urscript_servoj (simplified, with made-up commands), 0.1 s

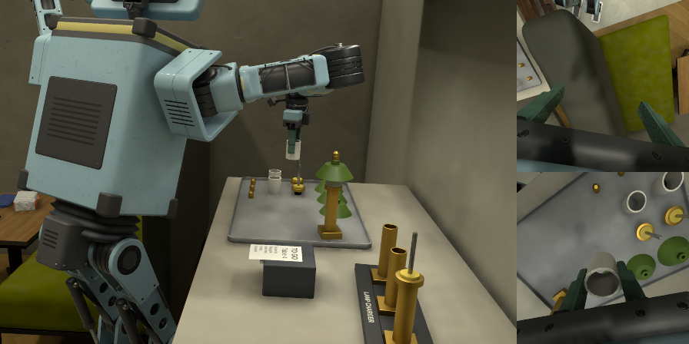R joints 134 60 -120 118 -82 77 -50, 418 -300 1012, 0 1 -100, 97 23 0, 42. L joints 3 139 37 119 138 -79 47, 353 249 1213, 0 0 -100, 0 100 0, 110. Torso joints 472. Base. Camera -955 -1035 1382, 81 51 -28, 54 -84 4
right: servoj([2.3376, 1.0451, -2.1010, 2.0555, -1.4243, 1.3469, -0.8668])
right: rq_move(158)
left: servoj([0.0541, 2.4255, 0.6399, 2.0743, 2.4027, -1.3709, 0.8120])
left: rq_move(0)
set_torso([0.472])
set_base([0.000, 0.000, 0.0000])

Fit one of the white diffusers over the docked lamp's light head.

right: servoj([2.4064, 1.1637, -2.1326, 2.0390, -1.4203, 1.4172, -0.9161])
right: rq_move(167)
left: servoj([0.0565, 2.4249, 0.6400, 2.0740, 2.4026, -1.3728, 0.8116])
set_base([0.000, 0.000, 0.0001])
